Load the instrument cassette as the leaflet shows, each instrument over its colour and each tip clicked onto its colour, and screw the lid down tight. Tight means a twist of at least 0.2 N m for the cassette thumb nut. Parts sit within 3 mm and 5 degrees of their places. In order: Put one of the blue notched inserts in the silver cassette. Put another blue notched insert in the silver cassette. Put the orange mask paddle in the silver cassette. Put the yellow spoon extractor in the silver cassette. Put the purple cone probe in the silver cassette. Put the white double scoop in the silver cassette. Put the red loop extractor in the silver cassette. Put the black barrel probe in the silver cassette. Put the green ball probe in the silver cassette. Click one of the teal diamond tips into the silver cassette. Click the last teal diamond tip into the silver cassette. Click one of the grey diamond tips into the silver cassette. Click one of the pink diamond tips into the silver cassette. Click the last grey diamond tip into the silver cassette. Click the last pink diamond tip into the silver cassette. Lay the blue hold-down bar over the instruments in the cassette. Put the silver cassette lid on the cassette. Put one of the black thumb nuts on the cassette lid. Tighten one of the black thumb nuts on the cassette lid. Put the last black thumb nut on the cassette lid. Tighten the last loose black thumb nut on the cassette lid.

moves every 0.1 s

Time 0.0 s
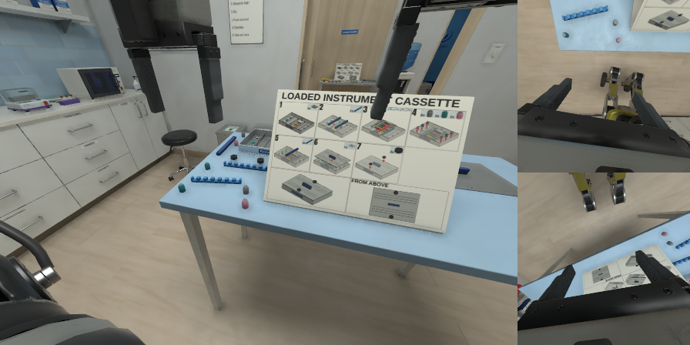C533 R545513286500600500411500546110e594491245 L472518314500600500589500455110e409483285

hold
R500498500 L500498500
R500494500e500494500 L500494500e500494500
R500489500e500488500 L500489500e500488500
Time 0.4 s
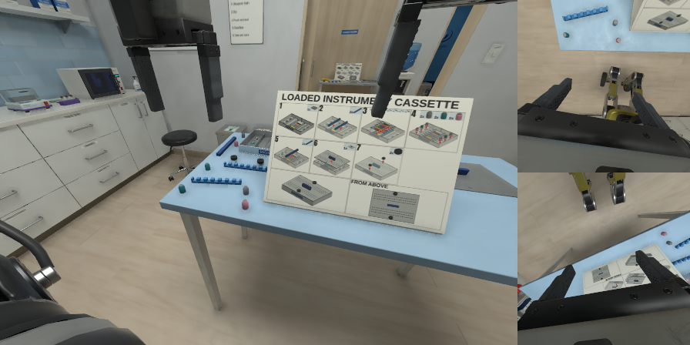C533 R545512286500600500411500546110e593492245 L472518314500600500589500455110e409483284

R500484500e501483500 L500484500e500483500
R500480500e500480500 L500480500e500480500
R500475500e499478500 L500475500e501478500
R500474500e498477500 L500474500e501478499
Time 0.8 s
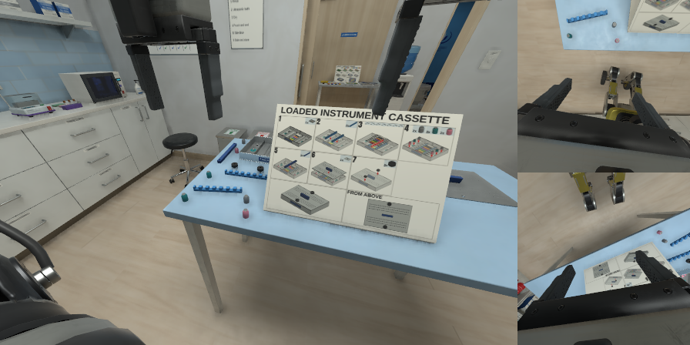C533 R545511286500600500411500546110e593492245 L472517314500600500589500455110e410483284

R500477500e499479500 L500477500e501479499
R500480500e500480500 L500480500e500480500
R500480500e500480500 L500480500e500480500
R500481500e500480500 L500481500e500480500
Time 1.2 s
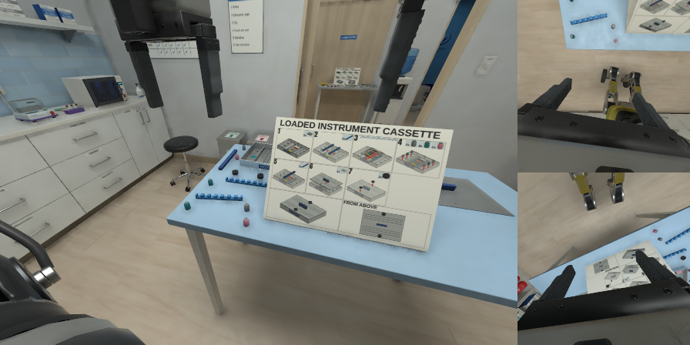C533 R545511286500600500411500546110e593491245 L472516314500600500589500454110e410483284

R500480500e500480500 L500480500e500480500
R500481500e500480500 L500480500e500480500
R500480500e500480500 L500480500e500480500
R500481500e500480500 L500481500e500480500
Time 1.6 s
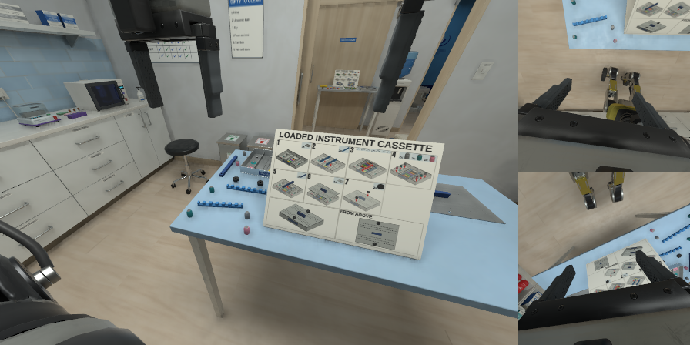C533 R545511286500600500411500546110e593491245 L472516314500600500589500455110e410483284

R500480500e500480500 L500480500e500480500
R500480500e500480500 L500480500e500480500
R500480500e500480500 L500480500e500480500
R500481500e500480500 L500481500e500480500
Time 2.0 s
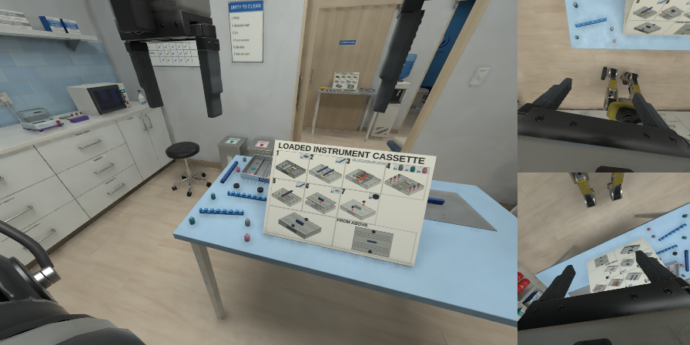C533 R545511286500600500411500546110e593491245 L472516314500600500589500455110e410483284

R500481500e500481500 L500481500e500480501
R500480500e500480500 L500481500e500480501
R500479500e500480500 L500480500e500480500
R500481500e500480500 L500481500e500480500
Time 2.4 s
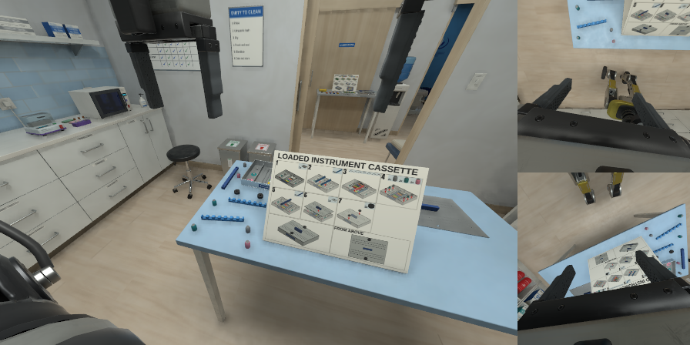C533 R545511286500600500411500546110e593491245 L472516314500600500589500455110e410483284

R500485500e502482500 L500485500e499482501
R500491500e503487500 L500491500e498487501
L500496500
hold
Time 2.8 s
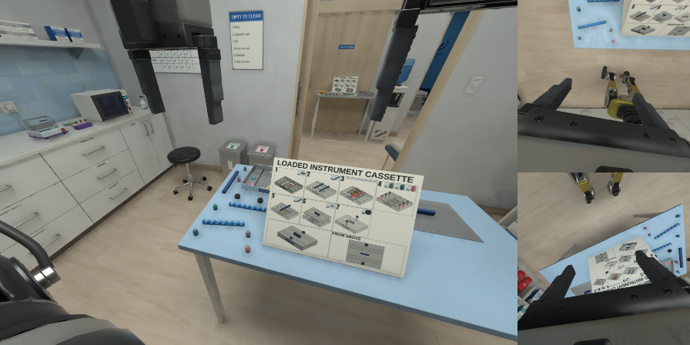C533 R545513286500600500411500546110e594491245 L472518314500600500589500455110e409483285

R500499500
hold
hold
hold
B498500506
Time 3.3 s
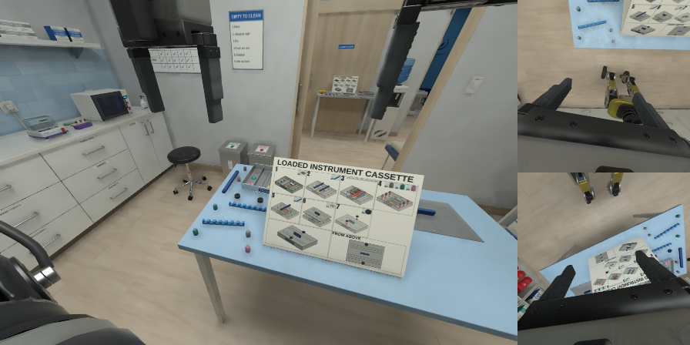C533 R545513286500600500411500546110e594491245 L472518314500600500589500455110e409483284

B495500516
B491500527
B488500537
R499500500 B485499547
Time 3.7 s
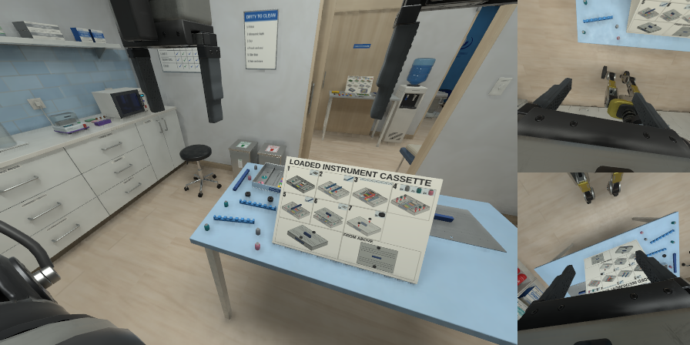C533 R545513286500600500411500546110e593491245 L472518314500600500589500455110e409483284

R499500500 L499500500 B482499556
B479499563
L498500499 B477499569
B476498574
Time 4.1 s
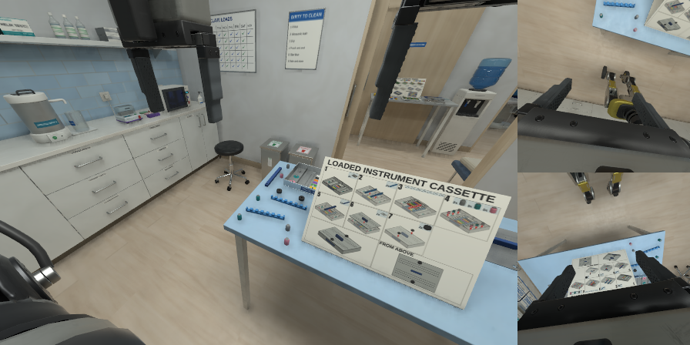C533 R544513286500600500411500546110e593491245 L472518314500600500589500454110e409483284

B476498577
B475498578
B475498578
B475498576
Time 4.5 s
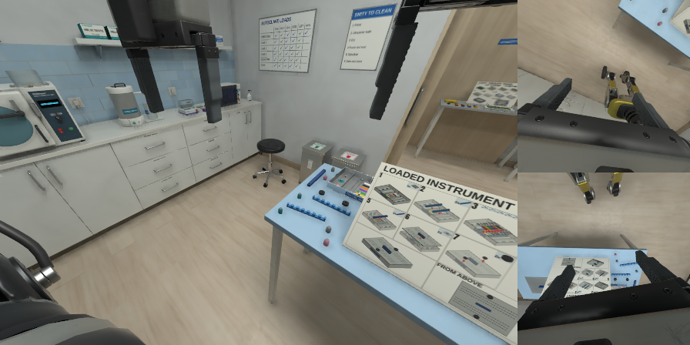C533 R545513286500600500411500546110e593491245 L472518314500600500589500455110e409483284

B477498573
B478499568
B481499561
B483499553
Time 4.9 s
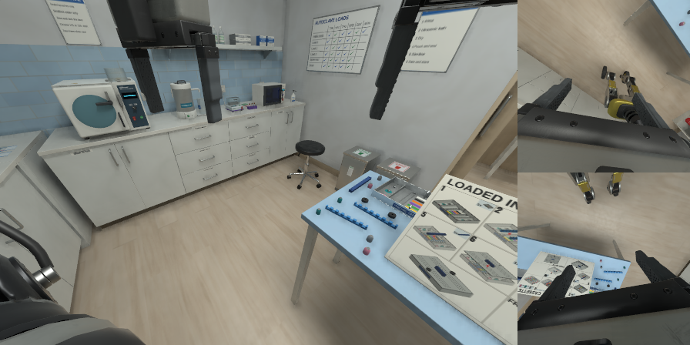C533 R545513286500600500411500546110e594491245 L472518314500600500589500454110e409483284

B486499544
B489500534
B492500524
L501500501 B496500513
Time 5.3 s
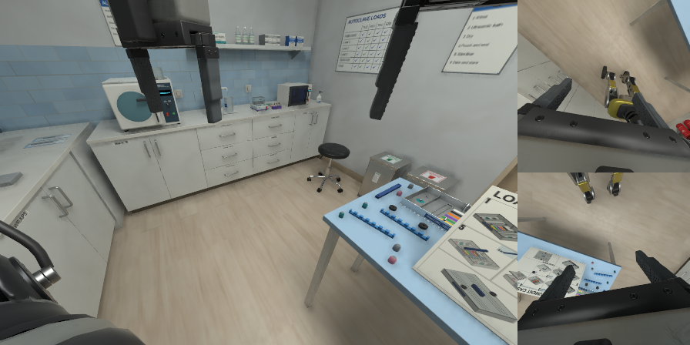C533 R545513286500600500411500546110e594491245 L472518314500600500589500454110e409483285

R501500500 L502500501 B501500506
R502500500 B509500508
L501500501 B518500518
B527501530
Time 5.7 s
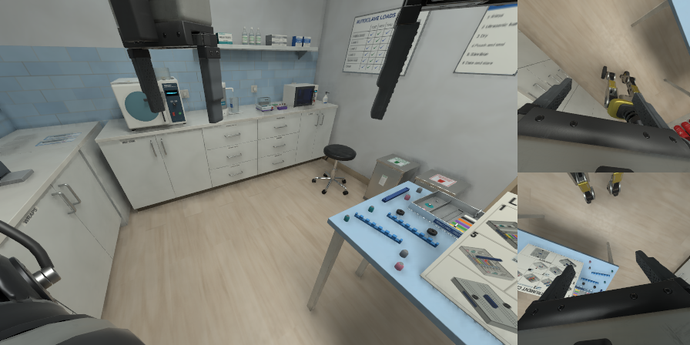C533 R545512286500600500411500546110e594491245 L472518314500600500589500454110e409483285

B536502540
R499501502 B544502549
B551502556
L500501501 B556503563
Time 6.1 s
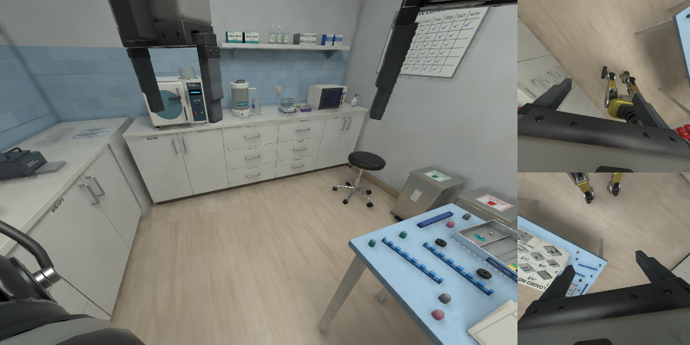C533 R545513286500600500411500546110e593491245 L472518314500600500589500455110e409483285

B561504568
L498500501 B565505572
B568505575
B569505576
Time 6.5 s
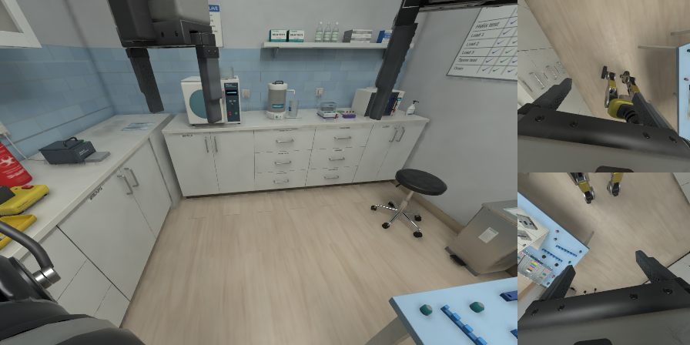C533 R544513286500600500411500546110e593491245 L472518314500600500589500455110e409483284

B568505576
R499499500 B567505575
B564504572
B560504567
